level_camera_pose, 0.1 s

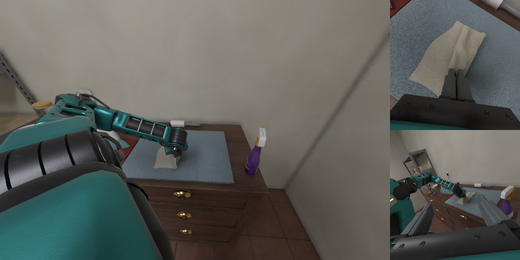R 265 146 74, -69 10 71, 72 14 68, 94. L -102 450 476, -20 81 55, 94 0 34, 7. Camera 532, 0 56 83, 100 0 0
R566537268431510571572514568094 L474613369480581555594500534007

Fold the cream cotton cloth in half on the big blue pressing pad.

L468613368473581552588500547004
